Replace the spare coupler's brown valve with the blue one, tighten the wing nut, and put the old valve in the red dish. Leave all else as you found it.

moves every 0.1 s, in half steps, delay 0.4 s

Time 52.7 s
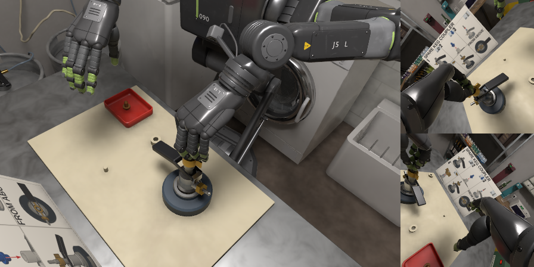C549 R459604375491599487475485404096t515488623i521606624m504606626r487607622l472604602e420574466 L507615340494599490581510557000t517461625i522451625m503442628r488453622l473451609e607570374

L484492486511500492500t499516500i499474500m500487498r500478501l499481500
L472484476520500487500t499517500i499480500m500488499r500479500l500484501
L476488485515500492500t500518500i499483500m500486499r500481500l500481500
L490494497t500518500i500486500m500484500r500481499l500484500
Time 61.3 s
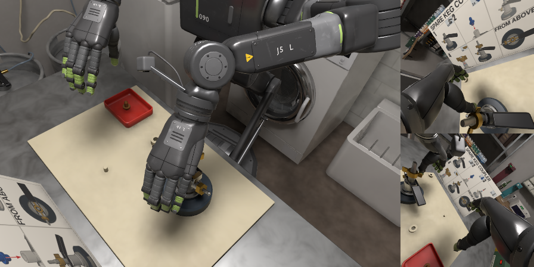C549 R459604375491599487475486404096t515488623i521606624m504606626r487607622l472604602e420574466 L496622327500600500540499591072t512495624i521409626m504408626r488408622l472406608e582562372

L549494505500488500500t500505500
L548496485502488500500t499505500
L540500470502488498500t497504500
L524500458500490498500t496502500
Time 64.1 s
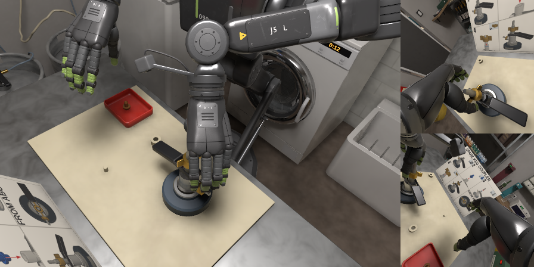C549 R459604375491599487475486404096t515488623i521606624m504606626r487607622l472604602e420574466 L509622334500600500490500600076t514499624i521409626m504408626r488408622l472406608e584560373

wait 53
L494498513500502500500t500495500i500503500m500504500r500504500l500503501
L489500524500504500500t500489500i500509500m500509500r500509500l500509502
L490498526500504500500t500487500i500511500m500512500r500512500l500510501
L493498521500504500500t500488500i500511500m500512500r500512500l500512500
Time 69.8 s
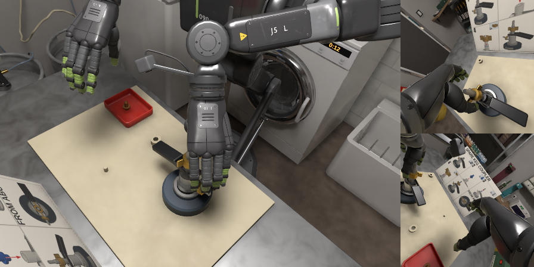C549 R459604375491599487475486404096t515488623i521606624m504606626r487607622l472604602e420574466 L509622334500600500490500600075t515498624i521409626m504408626r488408622l472406608e584560373

Lt500490500i500512500m500512500r500512500l500511500
L501498506500502500500t500491500i500512500m500513500r500512500l500512500
Lt500491500i500513500m500513500r500512500l500512500
L500496502500502500500t500491500i500513500m500512499r500512500l500512500
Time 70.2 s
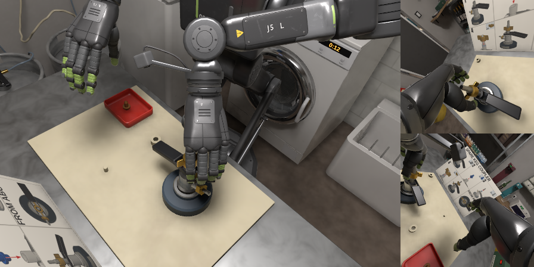C549 R459604375491599487475486404096t515488623i521606624m504606626r487607622l472604602e420574466 L507622337500600500492500600058t515489624i521416626m504416626r488416622l472415609e583559374

L500496502500516500500t500490500i500506500m500506499r500506500l500505500
L501498504500532500500t500498500i500503499m500501500r500506500l501506500
L500498502500548500500t501490497i499509497m500502499r500504500e544522494
L500498500500560500500t502479492i499516494m500505497
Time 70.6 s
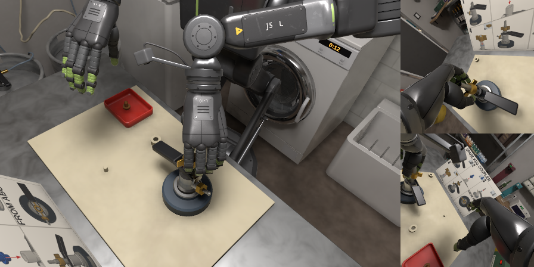C549 R459604375491599487475486404096t515488623i521606624m504606626r487607622l472604602e420574466 L507623339500600501494499600031t515477624i521431626m504432626r488431622l472430609e583559374

L500498500500576500500t503471488i499520493m501508496l500501500
L500498500500584502500t502479493i500515495m501504498
L500498500500576502500t502477492i499518494m500506499r500502500l500502500e547544493
L498498502500560500500t502474490i499520493m500507498
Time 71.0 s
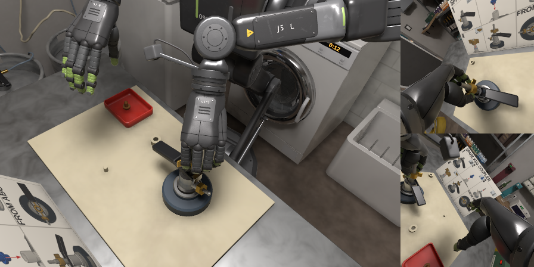C549 R459604375491599487475486404096t515488623i521606624m504606626r487607622l472604602e420574466 L507622339501600501515499599023t515473625i521434626m504438625r488440622l473439609e589561373

L498498502500554500500t502476492i499520494
L498498502500552500500t502474491
L498498502500552500500t501480494i499517495m501504499
L499498504500552500500t500478493i499518494e495514493
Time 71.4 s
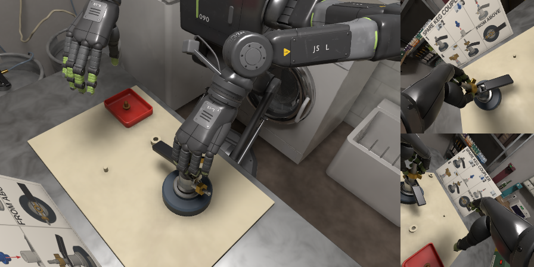C549 R460604375491599487475486404096t515488623i521606624m504606626r487607622l472604602e420574466 L508623338500600501570499571020t516472624i521434626m504440624r488442622l473441609e602571372

L499500504500552500500t499475491i499520493m500504498e489502496
L499500504500552500500t498472489i500522492m500505498
L499498504500552500500t497471489i500523492e478504491
L497498505500552500500
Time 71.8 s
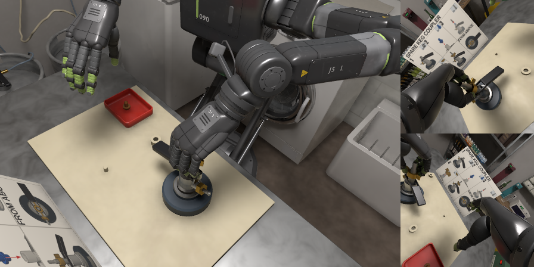C549 R459604375491599487475486404096t515488623i521606624m504606626r487607622l472604602e420574466 L508623337501600500590499544019t517472624i521434626m504441624r488443622l473441609e603574371

L499498504498540500500t497471489
L499498506500526500500
L499498506500520498500t494472489m501503499
L499498508500518498500
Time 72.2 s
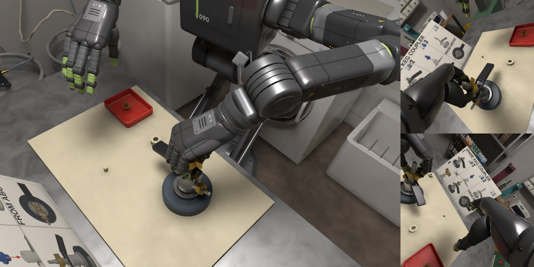C549 R459604375491599487475486404096t515488623i521606624m504606626r487607622l472604602e420575466 L508623337500600501600500508019t519471624i520434626m504442624r488443622l473441609e601575370

L499498508500518500500t494474490i501522493m501502499
L499496504500498500500
hold
Lt491474490i499523492m500501500
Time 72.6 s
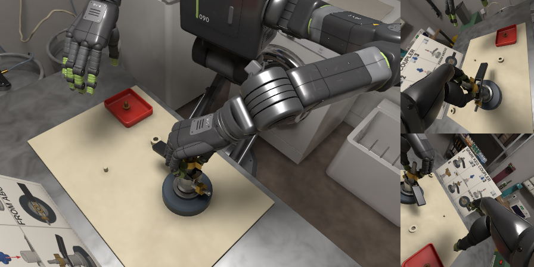C549 R459604375491599487475486404096t515488623i521606624m504606626r487607622l472604602e420574466 L507623336500600500599500486018t519471624i520433626m504443624r488443622l473441609e597577368

hold
hold
Lt490475490m500501499
Lt490476491i500522492
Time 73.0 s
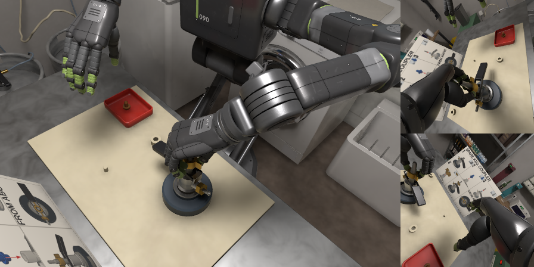C549 R460604375491599487475486404096t515488623i521606624m504606626r487607622l472604602e420574466 L507623336500600500599500486018t520471624i522433627m505443624r488443622l473441609e597577368

Lt489477491
hold
Li500522492
Lt489475490i500523492
hold
hold
Lt488474490
hold
hold
hold
hold
Lt488475490m501500500
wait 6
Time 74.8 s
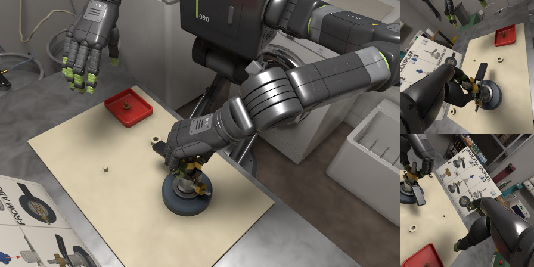C549 R459604375491599487475486404096t515488623i521606624m504606626r487607622l472604602e420574466 L507623336500600500599500486018t519471624i520433626m504443624r488443622l473441609e597577368

L499498504500494498500t495487496i500512497e501486506
L499498506500484498500t501500500i500501500e503476510
L499496506500484498500t500501500i500499500m500499500r500499500l500499500
L499496506500488500500t500501500i500498500m500498500r500498500l500498500
L499496504500492500500t500501500i500498500m500497500r500497500l500497500
L501496504500494500500t501501500i500497500m500497500r500496500l500496500
L498492502500494500500t499507499i500494499m500487500r500492500l499489500
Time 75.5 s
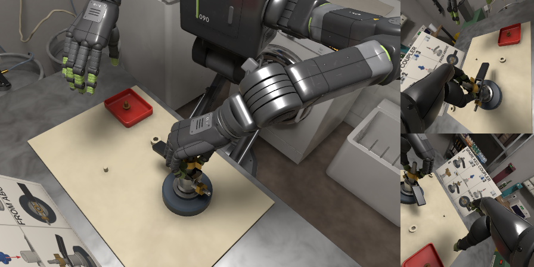C549 R459604375491599487475486404096t515488623i521606624m504606626r487607622l472604602e420575466 L507622336501600500600499496021t518474624i520432627m505442624r488443622l473441609e598573369

L498484502t498513499i500490499m500479500r500481500l500486501
L498468500500498500500t497516500i500486499m500478500l499481501
L500452500t498516501i500484500m500483501r500482500l500480499
L502430502t499516501i501484500m500485501r500480500l500481497
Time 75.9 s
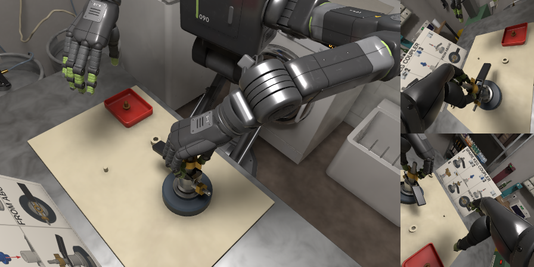C549 R459604375491599487475486404096t515488623i521606624m504606626r487607622l472604602e420574466 L507622337501600500600499501026t518475624i520430626m504439624r488440622l473437609e599573370

L512412502t500514501i501484500m500484501r500481499l501484495
L540414496500498500500t500516498i500487499m500483500r500479499l501489495
L569432490500494498500m500488499l501493496
L591450485500492498500i500495499l499493496
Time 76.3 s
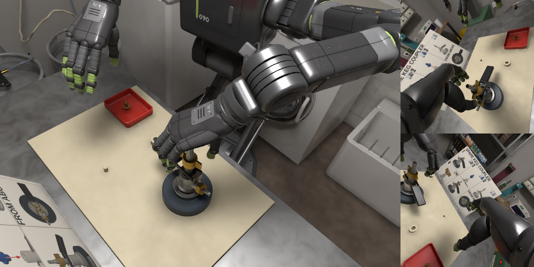C549 R459604375491599487475486404096t515488623i521606624m504606626r487607622l472604602e420574466 L507615336501600500600499502066t516494625i520412626m504414625r488418622l472413610e598571371

L603462485500492500500
L603470483500492500500
L598472482500490500500
L586474481500490498500l499496498
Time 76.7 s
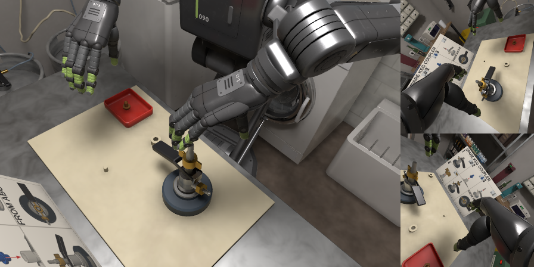C549 R459604375491599487475486404096t515488623i521606624m504606626r487607622l472604602e420574466 L518598334501600500600499505096t515511623i521397625m504395625r487394621l473402605e602566374

L574478483500492498500
L553482488500492498500
L537488493
L518492499500496498500
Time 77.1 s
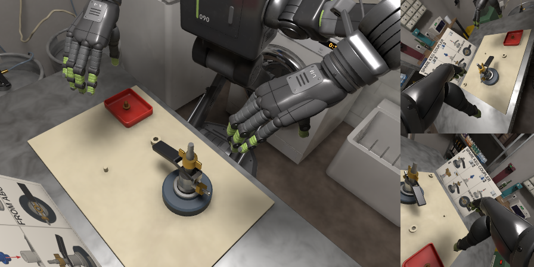C549 R460604375491599487475486404096t515488623i521606624m504606626r487607622l472604602e420575466 L540592330500600500599500512096t515512623i521394624m504394625r487393621l473399604e615569379

hold
hold
hold
hold
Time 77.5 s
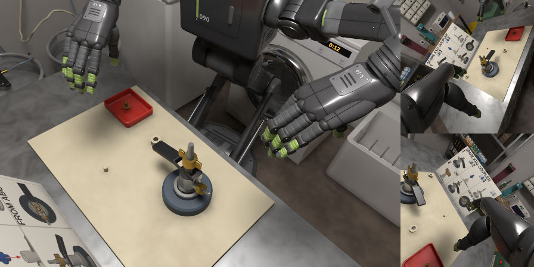C549 R459604375491599487475486404096t515488623i521606624m504606626r487607622l472604602e420575466 L550590327501600500599499516096t516512623i521394624m504394625r487393621l472396602e620571381

hold
hold
hold
hold
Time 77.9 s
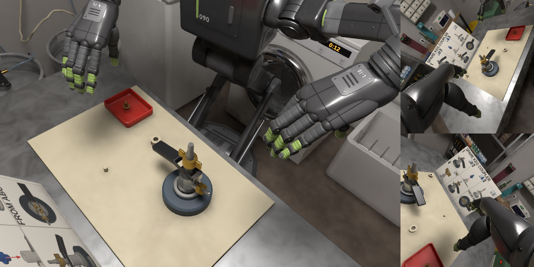C549 R459604375491599487475486404096t515488623i521606624m504606626r487607622l472604602e420575466 L551590327501600500598498517096t516512623i521394624m504394625r487393621l472396602e620571381

hold
hold
hold
hold
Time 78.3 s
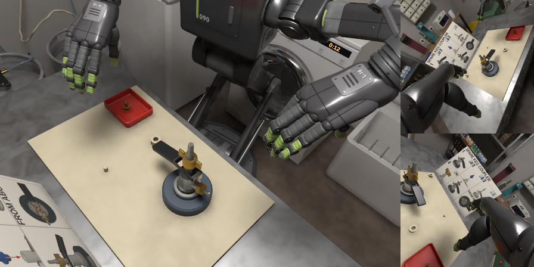C549 R459604375491599487475486404096t515488623i521606624m504606626r487607622l472604602e420575466 L551590327501600500598499517096t516512623i521394624m504394625r487393621l472396602e620571381

hold
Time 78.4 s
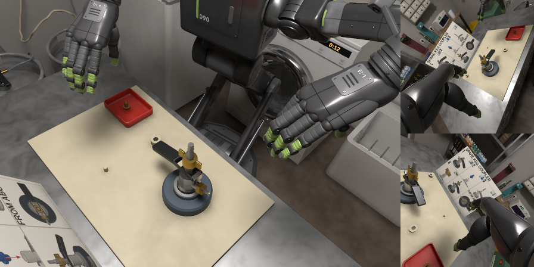C549 R459604375491599487475486404096t515488623i521606624m504606626r487607622l472604602e420575466 L551590327501600500598499517096t516512623i521394624m504394625r487393621l472396602e620571381

hold
hold
hold
hold
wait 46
done
